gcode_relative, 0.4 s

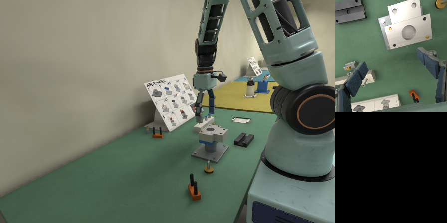R 357 -195 140, 0 0 -100, -1 100 0, 112. Base. Camera 36 484 400, 59 -75 -30, -80 -59 -8

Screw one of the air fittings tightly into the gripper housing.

G91 G1 X17.2 Y-21.8 Z0.5
